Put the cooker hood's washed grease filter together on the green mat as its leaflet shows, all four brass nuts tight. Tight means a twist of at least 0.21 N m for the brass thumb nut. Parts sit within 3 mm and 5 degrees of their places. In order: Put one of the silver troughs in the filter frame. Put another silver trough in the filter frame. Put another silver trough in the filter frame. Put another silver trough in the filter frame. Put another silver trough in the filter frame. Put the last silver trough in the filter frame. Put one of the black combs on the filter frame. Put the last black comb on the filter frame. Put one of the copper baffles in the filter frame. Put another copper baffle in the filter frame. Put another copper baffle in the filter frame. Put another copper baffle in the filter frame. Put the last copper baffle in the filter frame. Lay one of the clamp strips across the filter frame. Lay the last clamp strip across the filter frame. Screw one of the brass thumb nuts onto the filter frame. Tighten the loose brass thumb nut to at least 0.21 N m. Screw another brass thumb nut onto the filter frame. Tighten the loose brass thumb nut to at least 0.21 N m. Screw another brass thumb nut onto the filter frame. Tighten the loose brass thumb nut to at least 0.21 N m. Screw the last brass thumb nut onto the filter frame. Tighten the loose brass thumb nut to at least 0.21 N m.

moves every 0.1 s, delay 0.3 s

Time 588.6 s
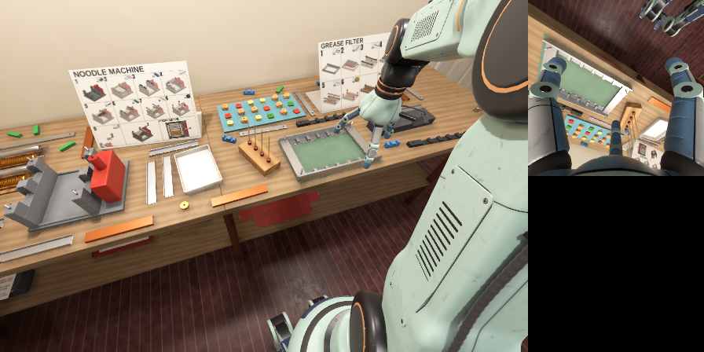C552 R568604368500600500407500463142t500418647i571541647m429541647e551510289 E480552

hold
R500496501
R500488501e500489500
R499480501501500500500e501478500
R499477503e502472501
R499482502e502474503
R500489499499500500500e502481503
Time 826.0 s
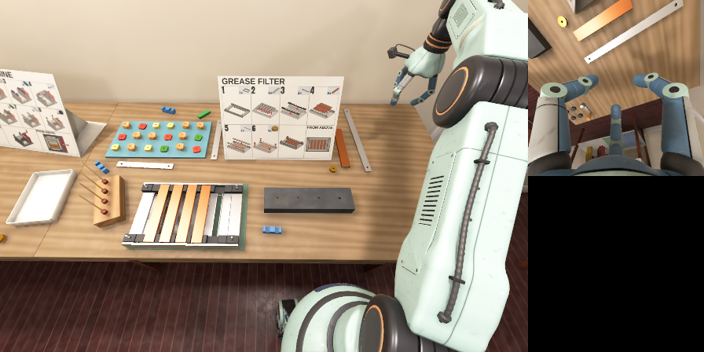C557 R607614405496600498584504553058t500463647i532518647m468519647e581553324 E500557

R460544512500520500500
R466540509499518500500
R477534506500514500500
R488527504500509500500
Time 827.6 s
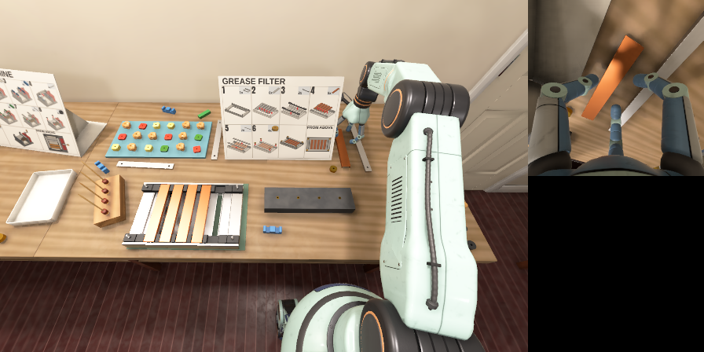C557 R580663410495600498600505502058t500463647i532518647m468519647e570566333 E500557

R500505500
hold
Ri501501501
hold
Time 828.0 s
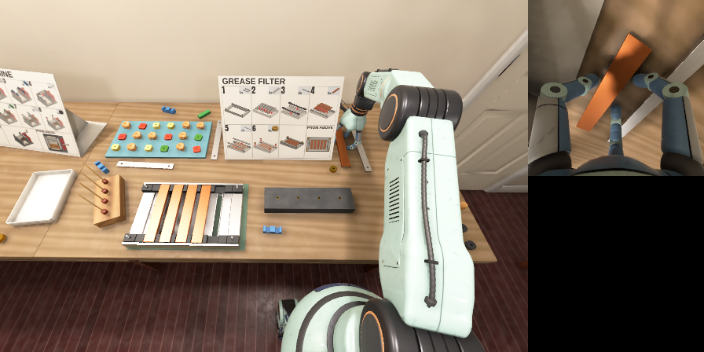C557 R580670410495600498600505502058t500463647i531518646m468519647e570569334 E500557

Rt500506500i496498501m505497500
Rt500512500i490494501m511494500
R500503499t500512500i490494500m511494500
Rt500513500i489493500m511494500
Rt500508497i491494497m507495497
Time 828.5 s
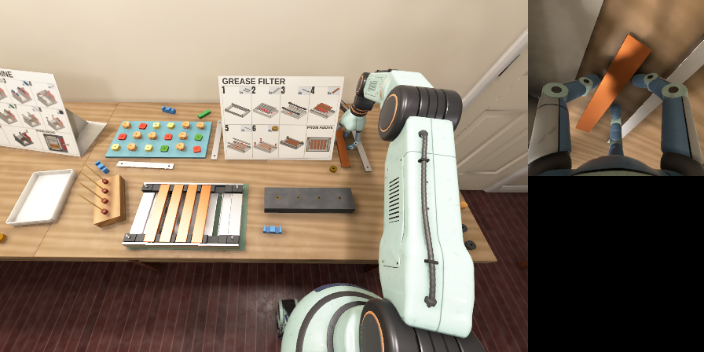C557 R580670410495600499600505502053t500466647i530518647m470517647e570569334 E500557

Rt500521489i475484486m522485486
Rt500533480i462476472m534477473
R500500500t500537478i466475472m532475472
R500496500t500538476i483476483m517475482
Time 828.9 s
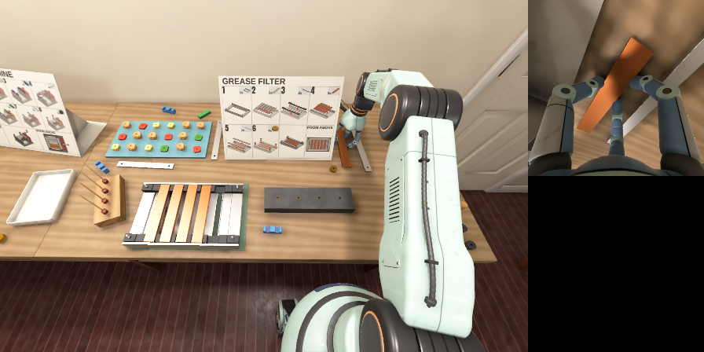C557 R580670410495600499600505502038t500472648i524516647m480515647e570569334 E500557

R500492500t500536479i487475486m513475485
R500487500i488475486m512474485
R500478500t500536479i489474486m512473485
R500471500t500536478i490474486m511472484
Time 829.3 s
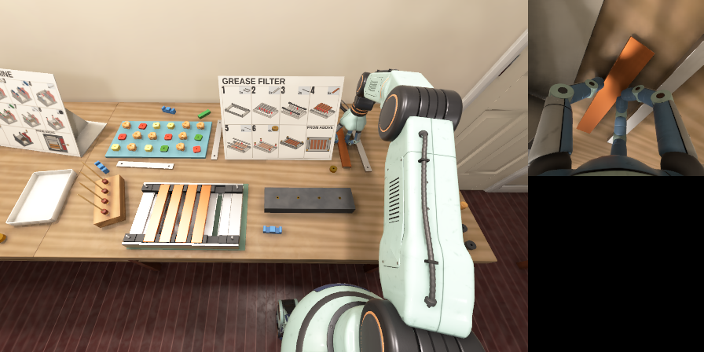C557 R580669410495600498600505502022t500473646i506514640m495514640e570569334 E500557

R499467500
R499470500t500537478i491473487m509472485
R500481500i493473487m508472485
Rt500538477i494473488m507471486
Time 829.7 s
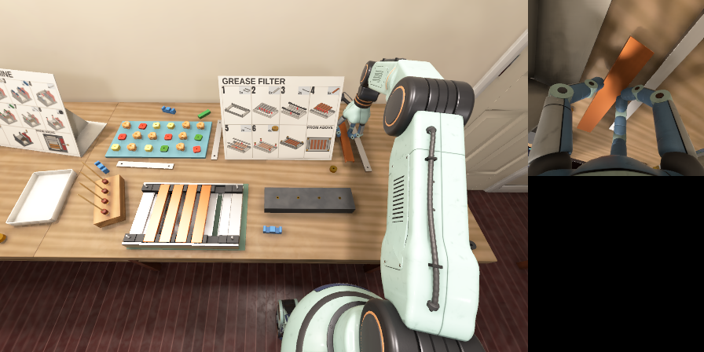C557 R580659410495600498600505502022t500472646i506513640m495513641e570564332 E500557

hold
R500500500i495472488m505471487
R501499498500498500500t500537479i479479479m520479478
R507496489500493500500
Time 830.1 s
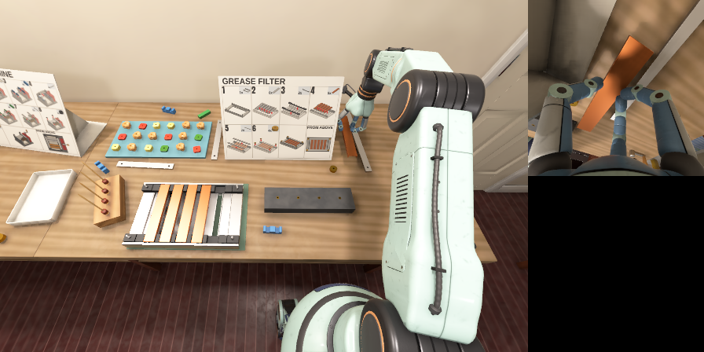C557 R580652410495600498600505502022t500471646i506513641m495512641e569560330 E500557

R515491477501487500500
R521486463501480500500
R522482452501475500500
R516479446502473499500
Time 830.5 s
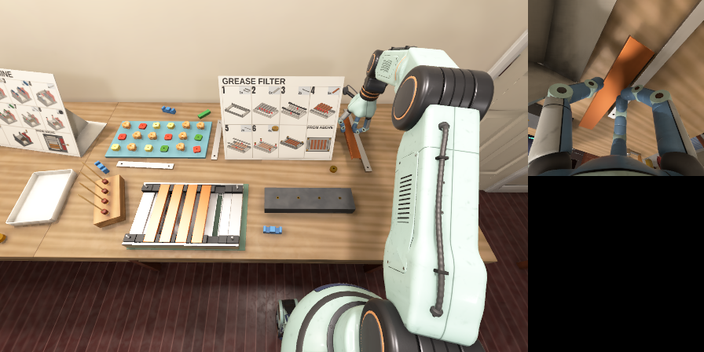C557 R581652408495600498600505507022t500472646i506513641m495513640e570557329 E500557

R507477445501472499500
R494475447500472499500
R483475450500472500500t500535481i480478479m519477479
R472476452500472500500
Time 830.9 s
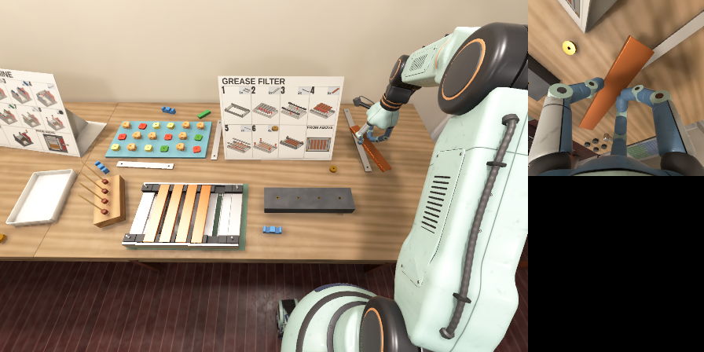C557 R590643386496600500589503545022t500473646i506514641m496514640e573538316 E500557

R464478457500472499500
R457479461500471499500
R453482465500472500500
R451486468500472500500
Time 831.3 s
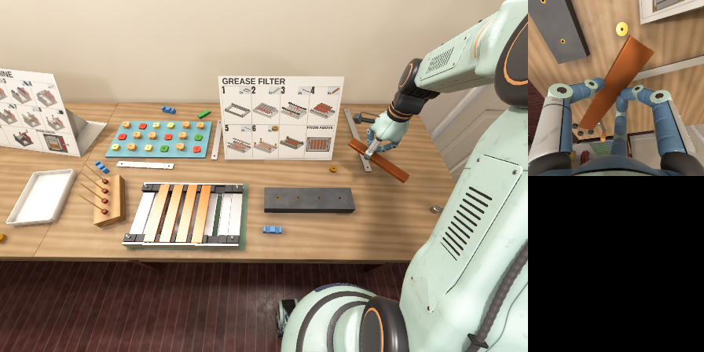C557 R583633364497600501563501578022t500473646i506514641m496514640e568520299 E500557

R448490471500472499500
R444497475500472499500
R442504480500472500500
R444512487500472500500
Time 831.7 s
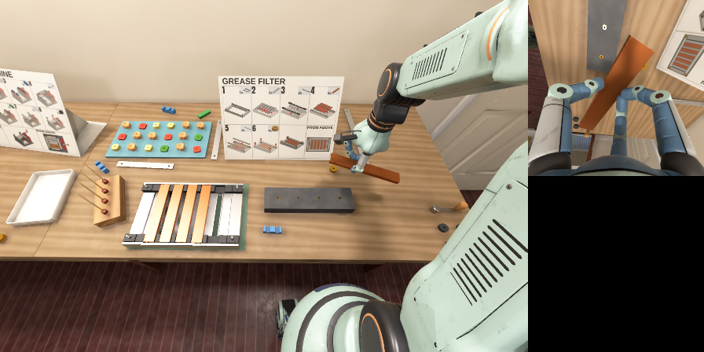C557 R563626349499600502525498597022t500473646i506514641m496514640e558510282 E500557

R443519493500471500500
R442522494500471499500
R442522493500472499500m519476478
R441521490500472500500
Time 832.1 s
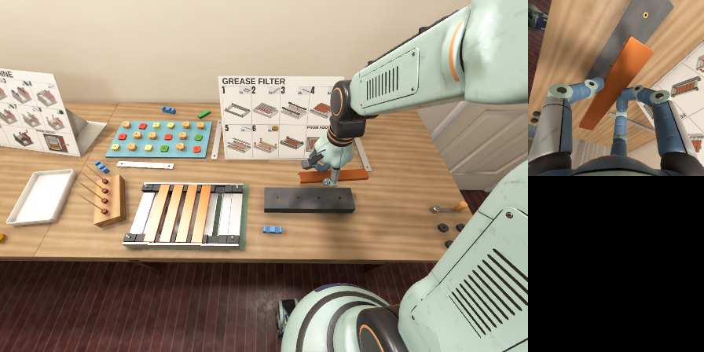C557 R539629340500600503483497598022t500473646i506514641m496514640e551507275 E500557

R441520488500472500500
R443518486500472500500
R442517484500471499500
R443516483500472499500
